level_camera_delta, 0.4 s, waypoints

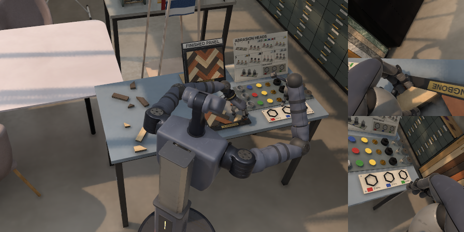R 637 1170 1288, 0 100 0, 52 0 85, 96, tips 15 -12 123, 21 106 124, 4 106 125, -13 107 122, -28 104 102. L 472 1495 1457, 12 99 -6, -88 14 46, 30, tips 16 -23 124, 24 -69 125, 6 -68 125, -10 -43 55, -22 -42 50. Base. Camera 1530, 3 72 69, 100 -5 0

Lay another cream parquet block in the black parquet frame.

R499500500t500500500 L500500500500500500505t500503500i500497500m500497500r500500500l501501501 B500500500
